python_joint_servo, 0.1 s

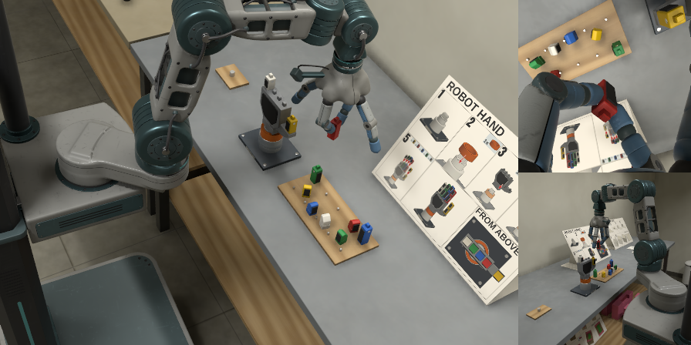R joints 41 -27 8 93 -2 77 -36, 545 -193 1077, 3 0 -100, 92 40 3, 12, tips 0 -15 155, 106 0 151, 0 16 156, -104 0 152. Torso joints 594. Base. Camera -135 -1031 2044, 35 58 -73, 90 -43 9
arm.servo_j([0.708, -0.466, 0.141, 1.629, -0.026, 1.341, -0.624])
arm.gripper.move(0.012)
arm.move_thumb(0.000, -0.015, 0.155)
arm.move_index(0.106, 0.000, 0.151)
arm.move_middle(0.000, 0.016, 0.156)
arm.move_ring(-0.104, 0.000, 0.152)
torso.move(0.594)
base.move(0.000, 0.000, 0.000)

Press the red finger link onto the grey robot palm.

arm.servo_j([0.713, -0.531, 0.053, 1.620, -0.065, 1.410, -0.868])
arm.gripper.move(0.000)
arm.move_thumb(0.000, 0.011, 0.137)
arm.move_index(0.101, 0.000, 0.154)
arm.move_middle(0.000, -0.025, 0.123)
arm.move_ring(-0.098, 0.000, 0.155)
